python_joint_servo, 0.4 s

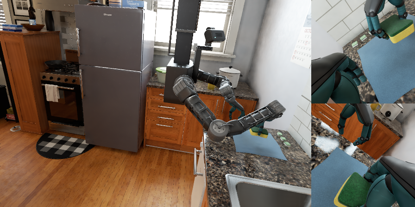R joints 50 41 -35 90 87 -95 -54, 541 -221 992, 0 -7 -100, 0 100 -7, 46, tips 16 13 125, 21 75 126, 4 74 125, -13 71 122. L joints 75 13 -84 114 41 -102 92, 432 -71 987, 0 1 -100, -100 1 0, 45, tips 15 -17 124, 21 -77 125, 4 -77 125, -12 -78 122. Torso joints 345. Base. Camera 54 -1400 1597, -14 91 -40, 98 18 7
right.servo_j([0.875, 0.712, -0.615, 1.577, 1.521, -1.656, -0.942])
right.gripper.move(0.046)
right.move_thumb(0.016, 0.013, 0.125)
right.move_index(0.021, 0.075, 0.126)
right.move_middle(0.004, 0.074, 0.125)
right.move_ring(-0.013, 0.071, 0.122)
left.servo_j([1.316, 0.233, -1.468, 1.990, 0.709, -1.774, 1.597])
left.gripper.move(0.045)
left.move_thumb(0.015, -0.017, 0.124)
left.move_index(0.021, -0.077, 0.125)
left.move_middle(0.004, -0.077, 0.125)
left.move_ring(-0.012, -0.078, 0.122)
torso.move(0.345)
base.move(0.000, 0.000, 0.000)

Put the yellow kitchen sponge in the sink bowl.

right.servo_j([0.816, 0.799, -0.559, 1.616, 1.522, -1.610, -0.878])
right.gripper.move(0.033)
right.move_thumb(0.015, 0.018, 0.125)
right.move_index(0.021, 0.072, 0.125)
right.move_middle(0.004, 0.072, 0.125)
right.move_ring(-0.013, 0.069, 0.121)
left.servo_j([1.316, 0.232, -1.468, 1.990, 0.709, -1.775, 1.598])
left.move_thumb(0.015, -0.016, 0.124)
left.move_middle(0.004, -0.076, 0.125)
